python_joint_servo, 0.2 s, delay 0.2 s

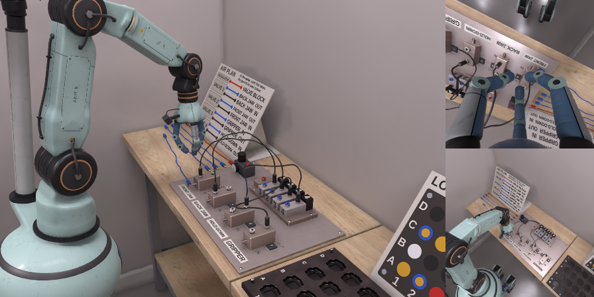R joints -6 -1 120 -9 55 -63, 345 9 173, -4 -11 -99, 27 96 -12, 22, tips 0 -19 147, 16 9 146, -16 9 146. Torso joints 255. Camera -279 -1015 755, 53 73 -44, 81 -59 -2
arm.servo_j([-0.105, -0.011, 2.093, -0.153, 0.958, -1.101])
arm.gripper.move(0.022)
arm.move_thumb(0.000, -0.019, 0.147)
arm.move_index(0.016, 0.009, 0.146)
arm.move_middle(-0.016, 0.009, 0.146)
torso.move(0.255)

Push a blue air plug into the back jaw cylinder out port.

arm.servo_j([-0.368, 0.176, 1.970, -0.398, 1.117, -0.710])
arm.gripper.move(0.021)
arm.move_thumb(0.000, -0.019, 0.146)
arm.move_middle(-0.016, 0.010, 0.146)
